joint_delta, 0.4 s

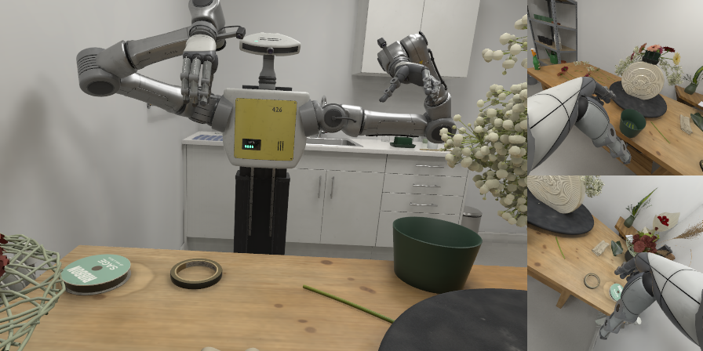R joints 89 59 -45 127 80 -106 82, 565 -135 330, 0 0 -100, 100 0 0, 104, tips 9 -10 133, 25 112 135, 7 112 135, -11 113 131. L joints 4 85 57 132 -97 95 -82, 412 372 365, 59 -45 -67, -67 -74 -9, 104, tips 9 10 133, 25 -112 135, 6 -113 135, -11 -113 131. Torso joints 687. Camera 1363 8 345, -97 0 -23, -1 100 5

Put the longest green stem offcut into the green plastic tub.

R500500500500500500500470i492500499m500435450r500430444 L500500499499499499500500
